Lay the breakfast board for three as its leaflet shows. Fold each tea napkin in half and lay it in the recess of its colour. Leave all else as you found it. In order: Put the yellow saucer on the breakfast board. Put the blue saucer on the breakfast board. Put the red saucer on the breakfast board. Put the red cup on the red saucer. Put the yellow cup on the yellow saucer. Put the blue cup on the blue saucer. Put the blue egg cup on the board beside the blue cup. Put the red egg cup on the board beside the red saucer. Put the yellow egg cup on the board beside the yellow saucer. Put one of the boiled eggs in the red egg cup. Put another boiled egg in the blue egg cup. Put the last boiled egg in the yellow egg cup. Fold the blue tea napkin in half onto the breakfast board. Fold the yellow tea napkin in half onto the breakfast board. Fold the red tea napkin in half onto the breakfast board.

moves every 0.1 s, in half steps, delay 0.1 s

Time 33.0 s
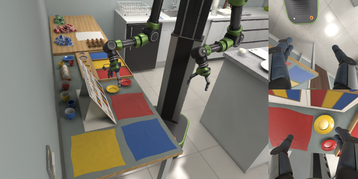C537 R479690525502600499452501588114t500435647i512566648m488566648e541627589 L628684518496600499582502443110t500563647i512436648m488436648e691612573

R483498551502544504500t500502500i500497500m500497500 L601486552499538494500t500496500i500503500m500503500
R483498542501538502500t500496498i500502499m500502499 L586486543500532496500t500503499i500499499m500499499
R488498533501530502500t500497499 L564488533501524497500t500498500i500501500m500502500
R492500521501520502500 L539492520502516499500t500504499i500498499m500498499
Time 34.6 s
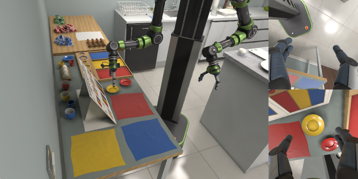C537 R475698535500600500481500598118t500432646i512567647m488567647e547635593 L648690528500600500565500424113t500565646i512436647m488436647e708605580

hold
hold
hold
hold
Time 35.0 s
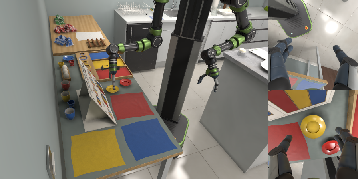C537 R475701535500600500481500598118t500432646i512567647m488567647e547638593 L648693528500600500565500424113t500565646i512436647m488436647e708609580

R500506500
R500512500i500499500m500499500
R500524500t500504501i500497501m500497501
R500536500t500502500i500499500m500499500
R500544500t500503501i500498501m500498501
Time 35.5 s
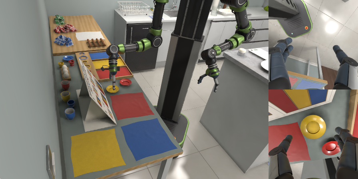C537 R475704534500600500481500598115t500433646i512566647m488566647e547638593 L648693528500600500565500424113t500565646i512436647m488436647e708609581

R500546500t500499500i500501500m500501500
R500546500t500502500i500498500m500498500
R500544500t500506501i500495501m500495501
R500536500t500511501i500492501m500492501
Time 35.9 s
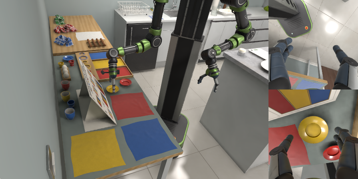C537 R475711534500600500481500598112t500435646i512564647m488564647e546638592 L648693528500600500565500424113t500565646i512436647m488436647e708609581

R498526501t500497499i500502499m500502499
R499514503
hold
hold
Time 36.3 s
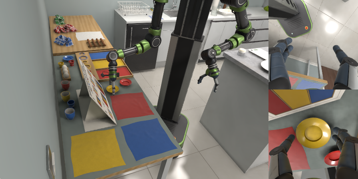C537 R475716534500600500481500598111t500435646i512564647m488564647e545638591 L648693528500600500565500424113t500565646i512436647m488436647e708609581

hold
Rt500504500i500496500m500496500
Rt500512500i500488500m500488500
Rt500512500i500488500m500488500
R500500500t500511500i500488500m500488500
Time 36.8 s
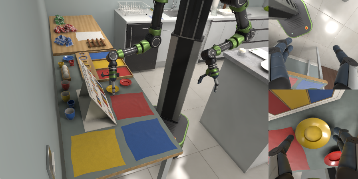C537 R475716535500600500481500598105t500438646i512560647m488560647e545638591 L648693528500600500565500424113t500565646i512436647m488436647e708609581

Rt500502500i500498500m500498500
Rt500505501i500496501m500497501
Rt500509501i500493501m500494501
Rt500511501i500491501m500492501
Rt500511500i500491500m500491500
Rt500511500i500491500
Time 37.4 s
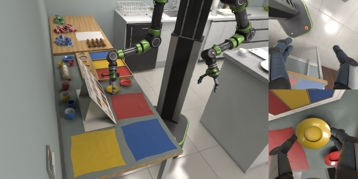C537 R475716534500600500481500598087t500447646i512552647m488551647e545638591 L648693528500600500565500424113t500565646i512436647m488436647e708609581

Rm500491500
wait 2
R500496500
R500490500
R501482502
R503476501
R503470501
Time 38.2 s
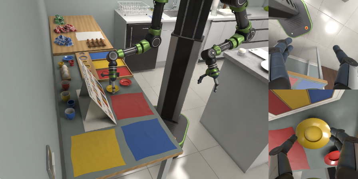C537 R475714534500600500482500598087t500447646i512552647m488551647e546638592 L648693528500600500565500424113t500565646i512436647m488436647e708609581

R501468502
R501466502
R499468503
R500474500
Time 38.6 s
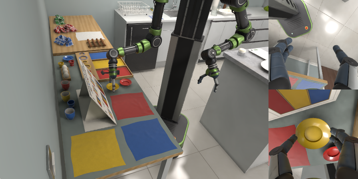C537 R475710535500600500481500598087t500447646i512552647m488551647e546638592 L648693528500600500565500424113t500565646i512436647m488436647e708609581

R500480500
hold
hold
hold
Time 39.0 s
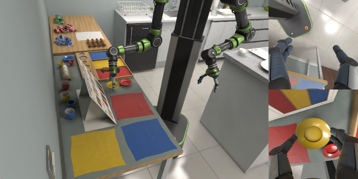C537 R475706535500600500481500598087t500447646i512552647m488551647e547638592 L648693528500600500565500424113t500565646i512436647m488436647e708609581

hold
R505492491500498500500
R514482477500494500500
R532466453500490500500
R552454434500484500500
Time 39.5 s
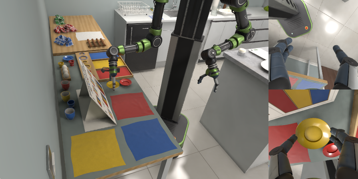C537 R476704533500600500480500598087t500447646i512552647m488551647e547638592 L648693528500600500565500424113t500565646i512436647m488436647e708609581

R574452420500480500500
R587458415499478498500
R598470414499478498500
R604478418499478498500
